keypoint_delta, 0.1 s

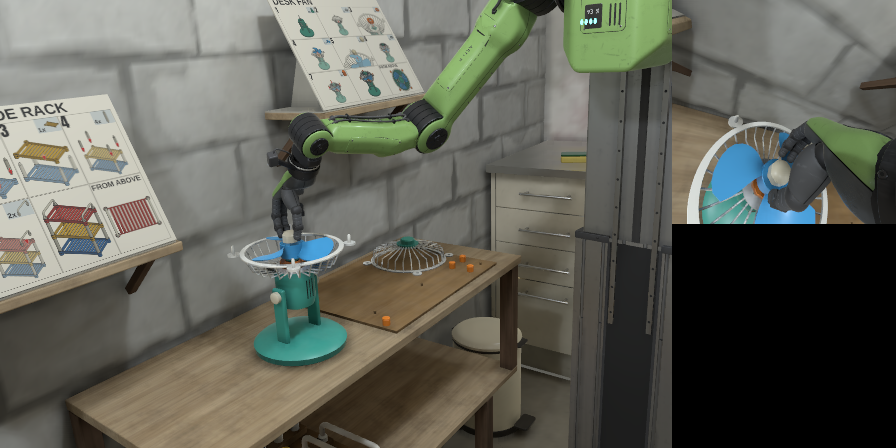R -121 357 1208, 2 99 -13, -49 12 86, 47, tips 15 16 124, 24 78 125, 6 79 126, -10 40 65. Base. Camera 613, -2 27 96, 100 7 0

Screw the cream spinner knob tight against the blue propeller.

R490500482542503546493498515t500499501m500500500r500500500 B500500500
